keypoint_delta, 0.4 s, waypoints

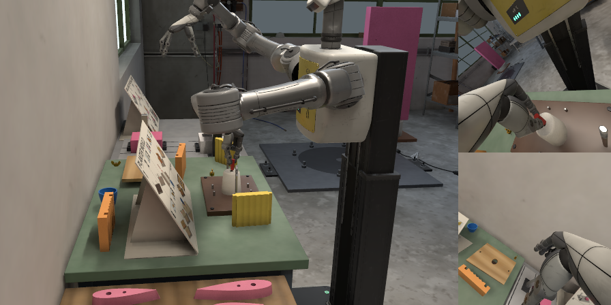R -182 203 1816, 0 100 0, -99 0 -13, 104, tips 9 -10 133, 25 112 135, 7 113 135, -11 113 131. L 17 514 1491, 0 100 0, -68 0 -73, 0, tips 17 -39 134, 17 -62 136, 7 -49 68, -11 -46 60. Base. Camera 1448, 0 31 95, 100 -1 0

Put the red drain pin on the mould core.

R500500500 L490503503508501497514499504t501488496i502512496m500500500r500500500 B500500500
